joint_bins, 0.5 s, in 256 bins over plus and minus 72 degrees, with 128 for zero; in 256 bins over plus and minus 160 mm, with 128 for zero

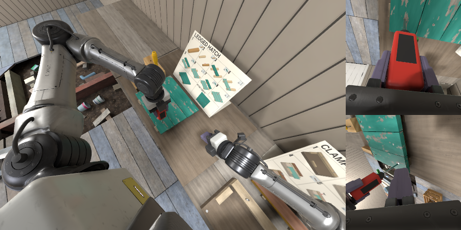R joints 72 39 -93 132 52 -47 -63, 378 -1 205, 19 68 -71, -19 -68 -71, 0. L joints 91 63 -96 142 90 -79 152, 326 221 249, -4 -13 -99, 96 -27 0, 42. Torso joints 345. Base. Head 41 68. Camera 203 38 709, 28 25 -93, 66 -75 0

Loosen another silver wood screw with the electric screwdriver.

128 128 128 128 128 128 128 0 129 128 129 127 131 128 127 83 128 128 128 128 128 128
